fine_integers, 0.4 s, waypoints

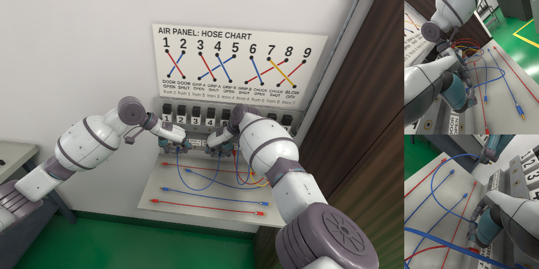R 857 90 101, 21 -14 -97, -26 95 -19, 0, tips 25 44 133, 27 71 135, 9 56 79. L 720 227 171, 22 -2 -98, -49 86 -13, 0, tips 25 -45 134, 27 -72 136, 8 -56 78. Base. Camera 276 -102 708, 70 35 -63, 48 -88 4
85681,9047,10077,-4178,29082,-2512,0,2459,4445,13321,2747,7142,13543,890,5571,7851,71991,22683,17073,-7737,28296,-1156,0,2549,-4458,13359,2720,-7162,13562,838,-5604,7830,0,0,0

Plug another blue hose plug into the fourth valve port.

85748,9126,9380,-4182,29079,-2516,0,2529,5340,12881,2863,6291,13079,888,5573,7841,71980,22710,17112,-7736,28295,-1161,0,2576,-4868,13224,2821,-6643,13254,836,-5607,7865,-16,-5,-1
